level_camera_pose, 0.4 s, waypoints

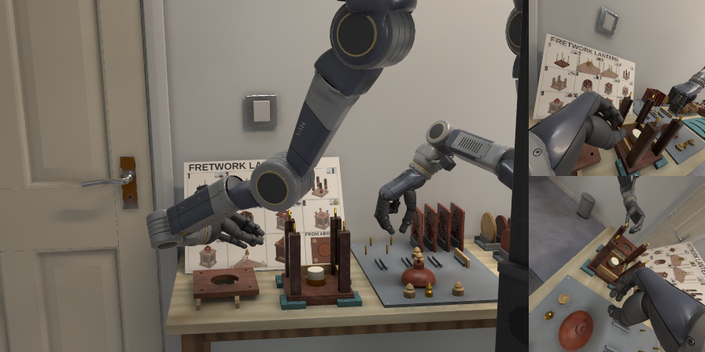R 297 445 1440, -1 100 1, -100 -1 -6, 12, tips 15 33 124, 24 60 125, 7 60 125, -10 40 66, -22 39 60. L -27 435 1368, 86 49 13, 2 22 -98, 11, tips 15 -34 124, 21 -60 126, 4 -60 125, -12 -60 122, -28 -62 109. Base. Camera 581, -1 21 98, 100 3 0
R574611610499600501400499494012t500500500i500500500m500500500r500500500l500500500 L493609592586549513502522402011t500500500i500500500m500500500r500500500l500500500 B500500500

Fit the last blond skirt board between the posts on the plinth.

R606621628500600500400500494012i500501500 L493609592586549513502522402010
